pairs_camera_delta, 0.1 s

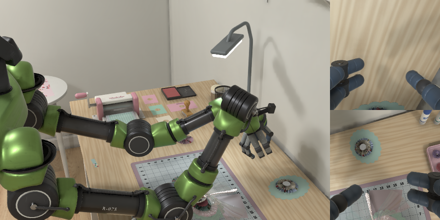R 282 106 1401, 45 72 53, 14 53 -84, 52, tips 0 -36 135, 12 34 135, -12 34 135. L 336 143 1717, 19 87 46, 87 -37 33, 53, tips 0 36 146, 12 -35 146, -12 -34 146. Camera 993, -3 -89 -46

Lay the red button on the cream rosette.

R: position x=-14 y=+10 z=+72 rotation rx=-4.2 ry=-10.2 rz=+0.8 grip=-18 thumb thumb_x=+0 thumb_y=+10 thumb_z=-5 index index_x=+0 index_y=-10 index_z=-4 middle middle_x=+0 middle_y=-10 middle_z=-4 | L: position x=-30 y=-31 z=+63 rotation rx=-1.5 ry=-12.1 rz=+0.1 grip=+1 thumb thumb_x=+0 thumb_y=+1 thumb_z=+0 index index_x=+0 index_y=+0 index_z=+0 middle middle_x=+0 middle_y=+0 middle_z=+0
